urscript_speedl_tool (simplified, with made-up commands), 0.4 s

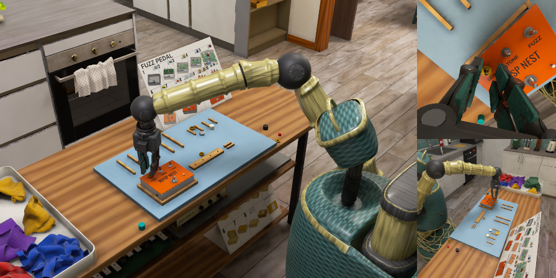R -202 975 1253, 0 100 0, 96 0 -27, 22. Base. Camera 1080, 0 57 83, 100 0 0

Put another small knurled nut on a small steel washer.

speedl(in_tool([0.161, 0.148, -0.048, 0.01, -0.03, -0.74]), a=5)
rq_move(173)
set_base([0.000, 0.000, 0.000])
